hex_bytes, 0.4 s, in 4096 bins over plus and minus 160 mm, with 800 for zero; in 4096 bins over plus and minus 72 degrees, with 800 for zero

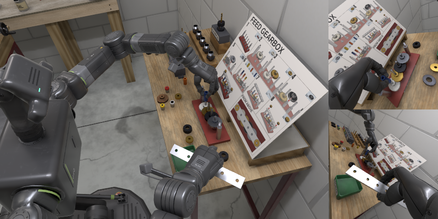R 54 644 352, 20 93 31, 51 -37 77, 26, tips 15 25 124, 24 66 126, 6 67 125, -10 43 56, -22 42 51. L 93 677 673, 3 100 -6, -93 5 37, 6, tips 16 -35 124, 25 -54 126, 5 -57 125, -10 -43 56, -22 -42 51. Base. Camera 782, -8 74 66, 99 10 0

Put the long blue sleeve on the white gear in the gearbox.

800800800800800800E168008008008008008008008008008008008008008008007FC808871800800800FFF800800800800800800800800800800800800800800800800800800
